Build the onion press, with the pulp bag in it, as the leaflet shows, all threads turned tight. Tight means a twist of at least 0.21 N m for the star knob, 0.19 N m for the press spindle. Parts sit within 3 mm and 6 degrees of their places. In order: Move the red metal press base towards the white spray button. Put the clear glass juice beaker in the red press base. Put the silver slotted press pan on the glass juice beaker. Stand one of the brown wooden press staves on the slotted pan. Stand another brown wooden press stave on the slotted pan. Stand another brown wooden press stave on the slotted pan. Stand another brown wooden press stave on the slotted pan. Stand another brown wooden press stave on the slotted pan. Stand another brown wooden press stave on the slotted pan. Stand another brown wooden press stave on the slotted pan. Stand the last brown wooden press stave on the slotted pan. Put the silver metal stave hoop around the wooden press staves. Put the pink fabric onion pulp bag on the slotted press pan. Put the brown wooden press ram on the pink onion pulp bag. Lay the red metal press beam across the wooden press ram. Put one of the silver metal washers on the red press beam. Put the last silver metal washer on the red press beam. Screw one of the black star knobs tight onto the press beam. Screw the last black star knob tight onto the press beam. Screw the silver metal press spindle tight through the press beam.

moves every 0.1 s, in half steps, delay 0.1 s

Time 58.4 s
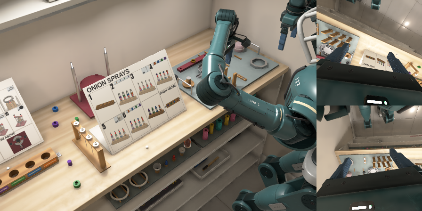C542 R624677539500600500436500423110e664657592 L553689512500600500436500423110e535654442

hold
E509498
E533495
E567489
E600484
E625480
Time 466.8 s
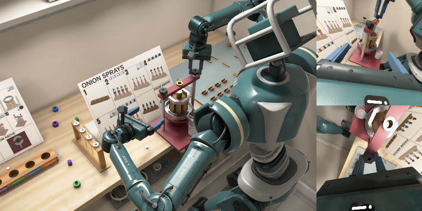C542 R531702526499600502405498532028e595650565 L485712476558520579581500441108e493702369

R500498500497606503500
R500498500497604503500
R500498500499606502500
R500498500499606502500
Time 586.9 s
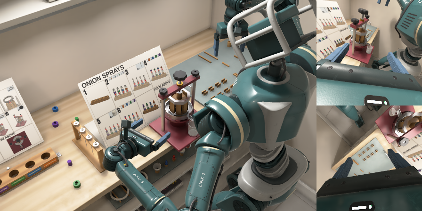C542 R564682531500600500403500476100e625647571 L490707454558520579581500441108e512706359

hold
hold
hold
hold
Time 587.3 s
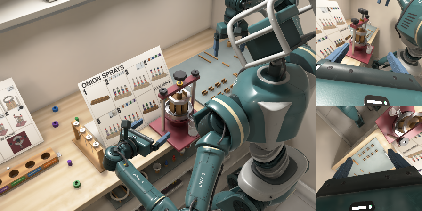C542 R564682531500600500403500476100e625647571 L490707454558520579581500441108e512706359

hold
hold
hold
hold
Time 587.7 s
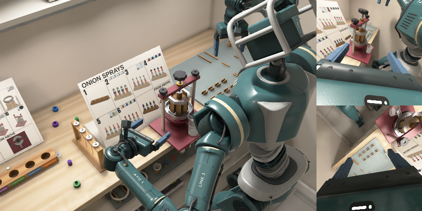C542 R564682531500600500403500476100e625647571 L490707454558520579581500441108e512706359

done
